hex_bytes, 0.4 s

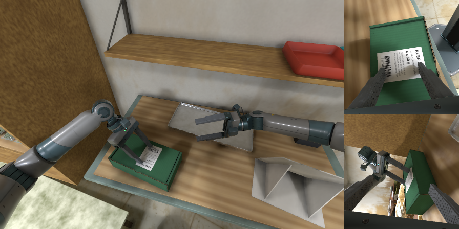R 118 538 417, -98 17 -9, 16 98 8, 128. L -123 607 347, 50 85 -19, -40 3 -91, 75. Base. Head 0 46. Camera 1540, 0 72 69, 100 0 0

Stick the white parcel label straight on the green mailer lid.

7FE7FE80A8008008000007F880C82B80080080069D800800800800800
